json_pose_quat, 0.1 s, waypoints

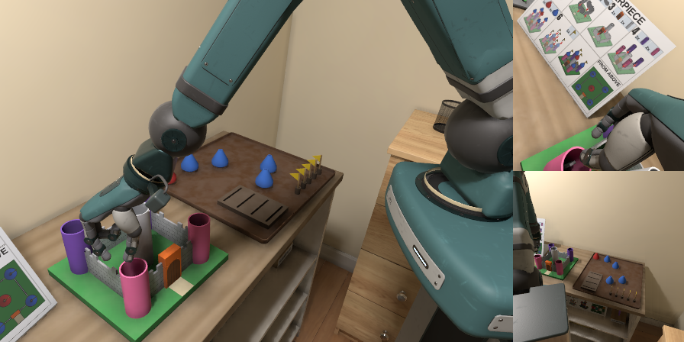R 592 48 145, -8 7 -99, 100 -5 -8, 10, tips 15 29 124, 15 64 126, 6 43 74. Base. Camera 402 454 557, -4 -86 -51, -100 -1 9
{"arm": {"position": [0.592, 0.048, 0.145], "rotation": [0.053, -0.724, -0.687, 0.002], "gripper": 0.010, "thumb": [0.015, 0.029, 0.124], "index": [0.015, 0.064, 0.126], "middle": [0.006, 0.043, 0.074]}, "base": [0.000, 0.000, 0.000]}

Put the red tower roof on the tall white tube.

{"arm": {"position": [0.593, 0.048, 0.151], "rotation": [0.054, -0.728, -0.684, 0.004], "middle": [0.006, 0.043, 0.073]}}
